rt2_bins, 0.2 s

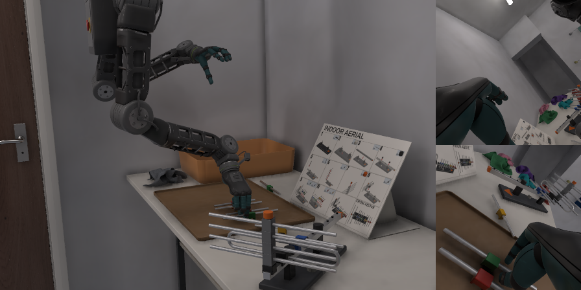R 322 -237 27, 0 0 -100, 8 -100 0, 7, tips 15 31 124, 15 63 125, 6 44 75, -10 40 67. L 359 121 459, 25 -66 -71, -24 67 -70, 96, tips 15 12 123, 21 -106 124, 4 -106 125, -13 -107 122. Base. Camera -186 -1776 579, 27 94 -20, 96 -28 -4

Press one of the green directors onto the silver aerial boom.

0 128 128 128 128 128 128 241 128 130 128 128 126 128 128 128 128 128 128 128 128 128 128 128 128 128 0 128 128 128 128 128 128 128 128 128 128 128 128 128 128 128
